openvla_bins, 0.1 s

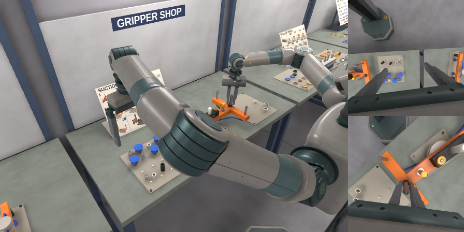R 339 -84 1389, 1 81 59, -99 -7 12, 24. L -132 55 791, 1 80 59, -73 42 -55, 128. Base. Camera 887, -2 -81 -59

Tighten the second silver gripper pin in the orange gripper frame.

128 128 128 127 94 103 48 128 128 128 128 128 128 255 128 128 128
